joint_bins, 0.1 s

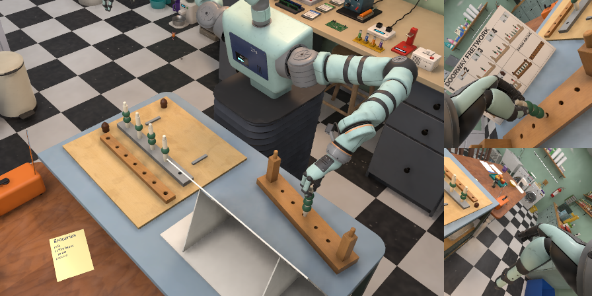R joints 54 139 -19 113 148 -74 40, 411 -375 293, 0 0 -100, 100 0 0, 81, tips 13 -10 103, 18 89 104, 3 90 105. L joints 91 128 -85 102 135 -55 -4, 430 548 130, 3 2 -100, -99 13 -3, 9, tips 13 -28 105, 17 -51 105, 4 -49 105. Torso joints 158. Base. Camera 1132 942 993, -50 -53 -69, -75 66 4

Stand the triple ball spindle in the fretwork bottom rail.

128 128 128 128 128 128 128 255 128 128 128 128 128 128 128 128 128 128 128 127 128 128 129 127 19 128 129 128 128 127 128 128 128 128 128 128 128 128
